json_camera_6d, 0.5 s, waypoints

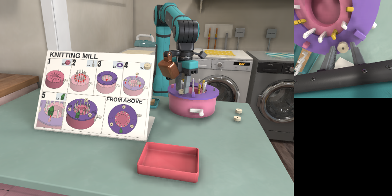R 143 -37 901, -1 93 36, 57 30 -76, 35. Camera 399, 1 -94 -35
{"arm": {"position": [0.143, -0.037, 0.901], "rotation": [0.820, -0.197, 0.537, 0.572, 0.296, -0.765], "gripper": 0.035}}

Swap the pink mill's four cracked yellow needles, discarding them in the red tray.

{"arm": {"position": [0.144, -0.036, 0.902], "rotation": [0.994, 0.045, -0.100, -0.109, 0.351, -0.930], "gripper": 0.035}}
